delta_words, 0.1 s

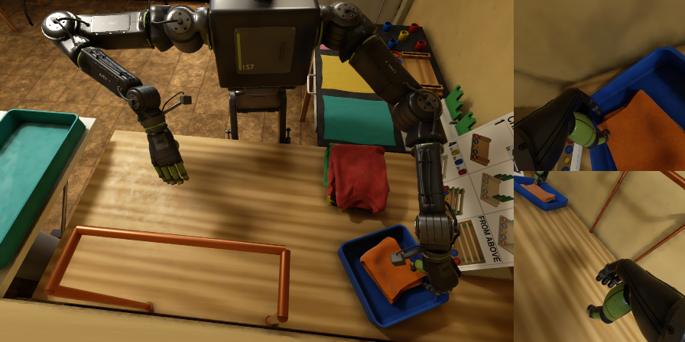R -223 659 403, 11 99 -5, 33 -8 -94, 50, tips 15 14 124, 21 79 125, 4 80 125, -13 80 121, -27 82 110. L 454 756 115, 12 98 14, -47 -7 88, 19, tips 15 -23 125, 15 -70 126, 6 -44 74, -10 -40 66, -21 -39 59. Base. Camera 812, 0 86 52, 100 0 0

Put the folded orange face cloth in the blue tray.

R right 0t500500500i500500500r500500500l500500500 L right 2 up 13 away 2 tipnear 3 cw 3 tipright 1 close 1t500500500i499500500m500500500r500500500l499500500
